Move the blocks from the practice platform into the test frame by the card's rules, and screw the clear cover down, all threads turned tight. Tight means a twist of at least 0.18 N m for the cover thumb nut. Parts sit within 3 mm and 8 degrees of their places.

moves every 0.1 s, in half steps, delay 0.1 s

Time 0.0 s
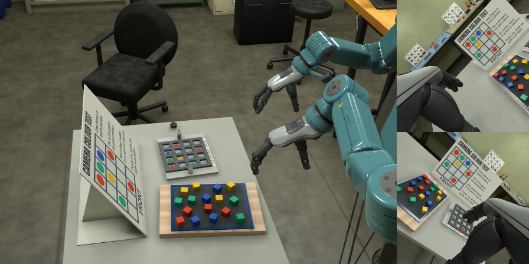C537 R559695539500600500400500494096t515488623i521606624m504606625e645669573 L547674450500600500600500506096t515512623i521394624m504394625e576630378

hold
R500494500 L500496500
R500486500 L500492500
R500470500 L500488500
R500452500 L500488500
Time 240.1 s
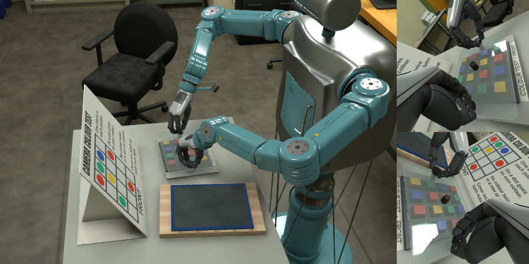C537 R486744578501600499435500424014t514530624i525555625m508563625e516682668 L495744533500600500574500432016t517469624i523436626m506439625e561683465

R501500504502528502500 L502498500500528498500
R501500504502522502500 L502498500500522498500
R499500504502514500500 L502500500500514500500
R499500504502510500500 L502500500500510500500t498471488m499510496
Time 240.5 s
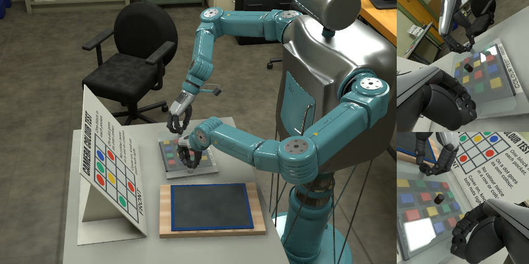C537 R486744578500600499424500435014t513530624i525555625m508563625e515683666 L495744533500600500562500422016t518469624i523436626m506440624e561683465

R499500504502510500500t507529488 L502498500500510500500
R501500504502512500500 L502498500498510500500
R501500504502512500500 L502500500498510500500
R501500504502510500500 L502500500500510500500t496471488i498521492
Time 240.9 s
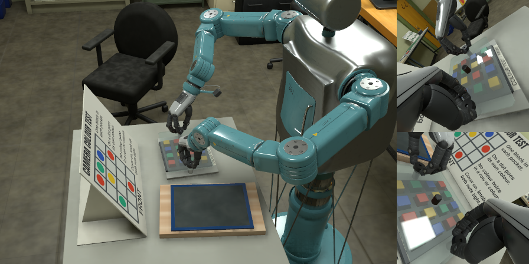C537 R486744578501600499420500440014t514530624i525555625m508563625e515684665 L495744533500600500557500418015t518468624i523436626m505440625e560684466

R499500504502510500500 L502498500500510500500
R499500504502510502500t508529489m497481491 L502498500500510500500
R501500504502510502500 L502500500500510500500
R501500504502510500500 L502500500500510498500
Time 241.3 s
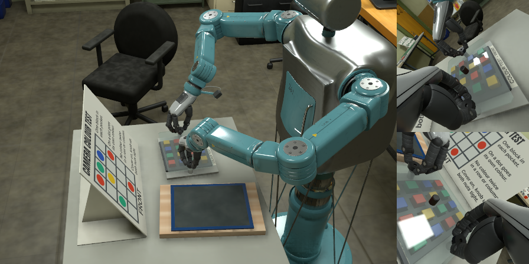C537 R486744578500600499416499446014t514530624i525555625m506563625e515684665 L495744533500600500551501414015t518468624i524437626m505440625e560685466

R499500504502510500500 L502500502500510498500t495472488
R499500504502510500500 L502500502500510500500
R501500504502512500500 L502498500498510500500
R501500504502512500500 L502498500500510500500
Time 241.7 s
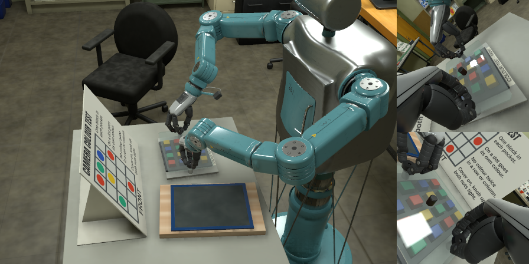C537 R486744578500600499413500451014t514529624i525555625m506563625e514685663 L495744533500600500545500411015t518468624i524437626m505440625e560686467

R501500504502510500500 L502500500500510500500t494473488
R501500504502510500500 L502500500500510500500
R499500504502510500500 L502498500498510500500
R499500504502512500500 L502498500498510500500
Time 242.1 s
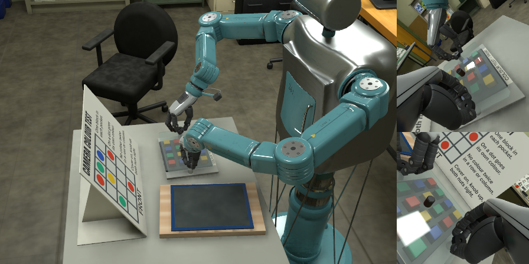C537 R486744578501600499410500457014t514529624i525554625m506563625e514686662 L495744533500600500540500408015t517468624i524437626m505439625e559686468

R499500504502512500500 L500500500500512500500
R501500504502510502500 L500500500500512498500
R500500500500496500500 L502500500500496500500t493473488
Rt509529488
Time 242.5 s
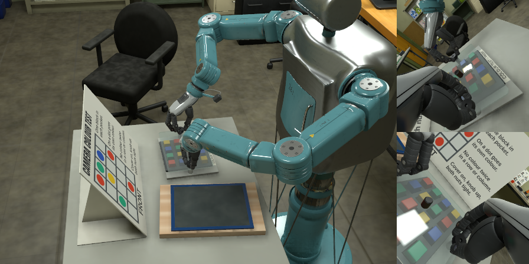C537 R486744578500600499408500460014t514529624i525554625m506563625e514686662 L495744533500600500537500407015t517468624i524437626m505439625e559687469

hold
L500500500
Rt500524490m500481490
R501498504502506500500 L500498500498506500500
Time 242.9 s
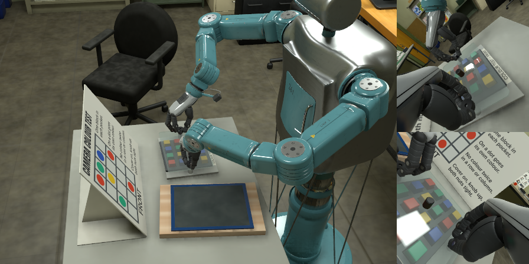C537 R486744578501600498409500459009t522533623i524552624m507562625e514686662 L495744533500600500539501408015t516468624i524437626m505439625e559687468

R501498504502518500500t497523490 L500500500498514500500
R501498504500526500500 L500500500500518500500
R501498504500528500500 L502500500500520500500
R499498504502528502500t498525490i497491495 L502500500500522500500
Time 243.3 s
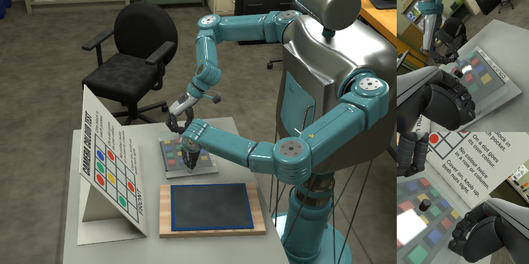C537 R486744578501600498404500473009t519532623i524551624m510562625e513688659 L495744533499600500529500404015t516468624i524437626m505439625e558688470

R499498504502530502500 L502500500500522500500
R499498504502530500500i497493497 L502500500500518500500t493473488m501510495
R499498504502530500500
R497498507502528502500e492502477
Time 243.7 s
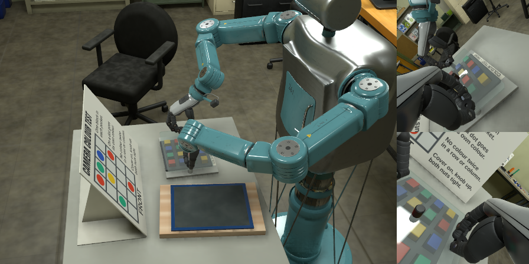C537 R486744577501600498400501492010t516532623i523550623m510563625e511690654 L495744533499600501518501402015t515467624i524437626m505439625e557688472

R497500507502530502500
R497500507502524500500i499494497m495479489
Rt504528489i499493498m495477489
R499498508t500523491i498491496
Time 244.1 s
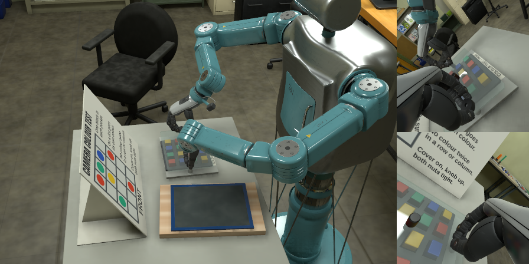C537 R486744577500600498400501507002t519536622i522547623m508560624e510691650 L495744533499600501518501402015t514467623i524437626m505438625e557689472

hold
Rt500523489i498488494m502490496 Lt497475489i496522491m501512495
Ri498486494m502496499
R502500500500500500500t500517492i497487495m501499501 L502500500500500500500
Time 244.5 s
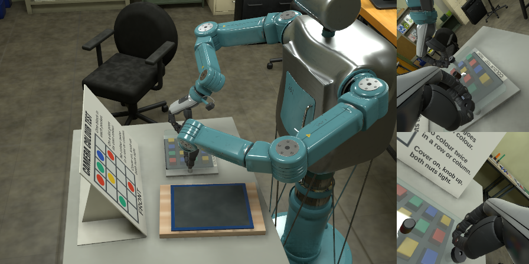C537 R485744578500600498400500508000t517547619i526547623m505546619e510690651 L495744533499600501518501402015t512467623i525437626m506437625e557689472

Rt501509497i494492498m500499502 L502500500
Rt501503499i495495498m500501502
Rt500501501i496494498m501502503
Rt501503500i498492497m501501502 Lt499474489
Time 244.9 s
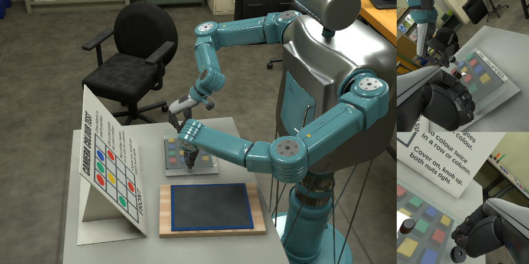C537 R485744578500600498400500507000t515545621i523549625m505546620e510690651 L495744533499600501519501402015t512467623i525437625m507438625e557689472

R500500500 L500500500500500500500
Rt501506498i497492496m500500501
Rt500506497i497492497 Lt500474489m499511496
Rt500507497
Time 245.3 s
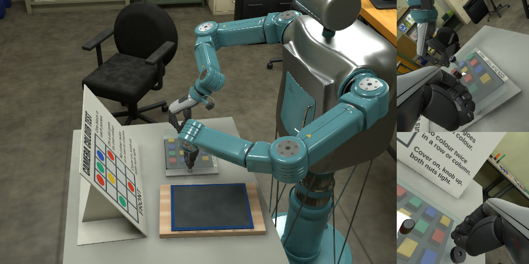C537 R485743578500600498400500507000t516546621i525549625m506546621e510690651 L495744533499600501519501402015t513467623i525437625m507438625e557689472

R500500500t500507496m499499500 L500500500500500500500
hold
Rt500508495
hold
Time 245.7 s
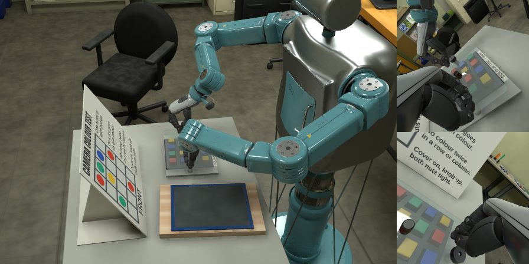C537 R485743578500600498400500507000t515546620i525547625m505546621e510690651 L495744533499600501520502402015t513468623i525438625m506438625e557689472

Rt500507496i498493497m499500500 Lt500481493i496515494m500508497
Rt499498499i501502501m499506502 Lt500494499i499504499m500502500
Rt498484502i502515503m500518505 Lt500501500i500499500m500499500
Rt497475503i502524503m500525505 Li500499500m500498500
Rt498476503i502522502m501520503 Lt499501500i500499500m500498500
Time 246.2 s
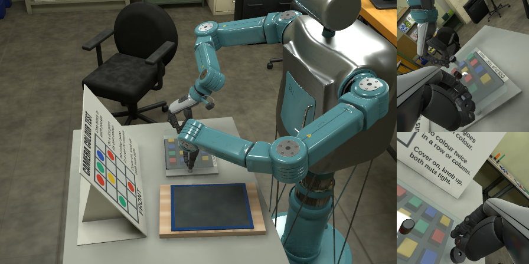C537 R485743578500600498400500507006t515539620i527559628m504562626e510690651 L494744533499600501520501402019t513470624i526435626m506437625e557689472

Rt499476504i500513500 Lt499502500i500499500m500497500
Rt499477505i499508499m501503500 Lt500506500i500495500m500494500
Rt500477505i498502498 Lt501507500i499494499m501493500
Rt500475505 Lt502505500i498495499m501496500
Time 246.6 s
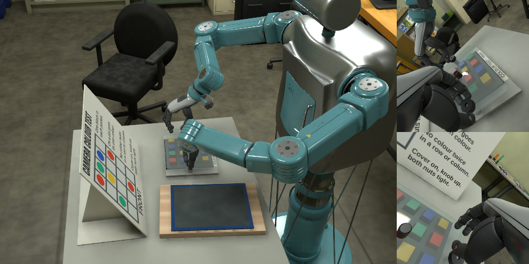C537 R484742578499600498400499508024t516533621i526572627m505572626e510690651 L494744533499600501519501402029t513475624i525431626m506431625e557689472

Rt500475504i499499499m501499499 Li499499500
R512508500t500475504i499499500 L502496500
R514502502502500498500t499475504 L504488497498502500500i500501500
R507490505 L503478495498504500500
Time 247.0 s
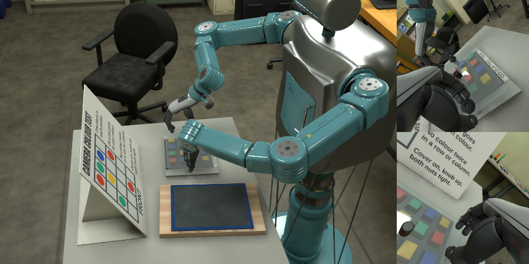C537 R486743578500600498400501507045t517511626i525571626m506571625e510690650 L495743533499600501519501402032t515477624i524430625m506430625e557688472

R501480504t498508500i499499500 L501476496498504498500
R500478500502496500500t499514499 L500480498
R500486498502474500500t499513498 L500488500
R498494500500450500500 L500494500
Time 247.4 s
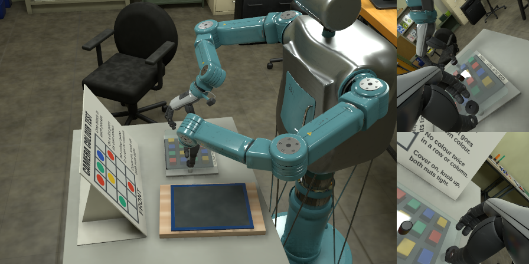C537 R486739578501600499400501500035t515520625i524570626m506571625e510688652 L495739533500600500517500401032t515477624i524430625m507430625e556686472

R498500502500424500500e520478566 L500498502
R500500500500406500500t500501500 L499498506
R500500500498400500500 L499500506
R500500502498400498500e518466546 L499500506
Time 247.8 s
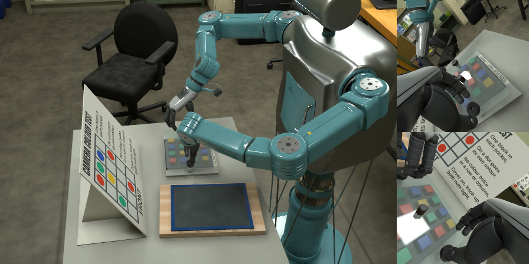C537 R486739578501600500419501441033t515523624i524570626m506571625e515684665 L495739533500600500517500401032t515477624i524430625m507430625e556686472

R500500502498408498500 L501508504
R498498500498416500500 L500514500
R498500498498420500500 L500518500
R496500501500420500500 L500518500
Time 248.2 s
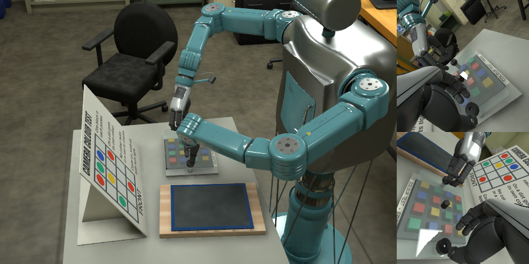C537 R486739578501600500470501405033t515523624i524570626m506571625e516679668 L495741534500600500517500401032t515477624i524430625m507430625e556687472

R498498500500418500500 L500520500
R502500498500412498500
R502500498500402498500 L500504500
R500500498500396500500e470510418
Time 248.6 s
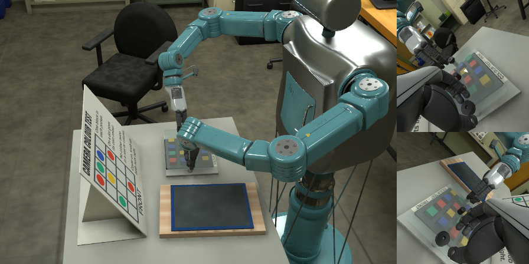C537 R486739578501600501533501406033t515523624i524570626m506571625e512682659 L495744534500600500517500401032t515477624i524430625m507430625e556689473

R500500498498396500500
R502500500498416500500
R502500502498444502500
R507498507501470504500 L500500500
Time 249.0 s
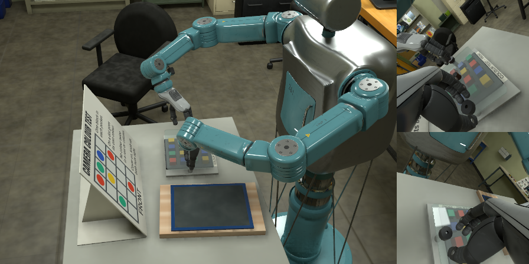C537 R486739578501600499581499441033t515523624i524570626m506571625e507683644 L495744534500600500517500401032t515477624i524430625m507430625e556689473

R514498510
R519500513500498500500
R519500515
R514508510e503496516
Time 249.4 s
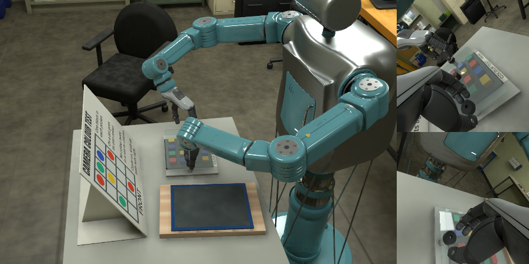C537 R489739581500600499584500445033t515523624i524570626m506571625e508683647 L495744534500600500517500401032t515477624i524430625m507430625e556689473

R505518503
R500522500
R500524500
R500516500
